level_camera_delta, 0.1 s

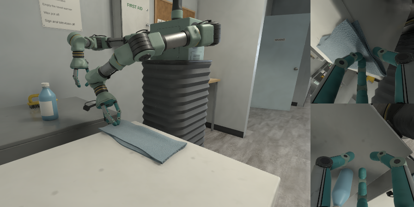R -429 151 981, 0 100 0, 83 0 -55, 37, tips 0 -27 147, 23 13 147, -23 13 146. L -179 283 715, 45 78 -43, -57 62 54, 16, tips 0 33 147, 5 -4 149, -6 -4 149. Camera 302, 0 26 97, 100 -1 0

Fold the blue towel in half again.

R500500500500500500501t500500500i500500500m500500500 L499498501500500500485t500495500i496504498m503503498
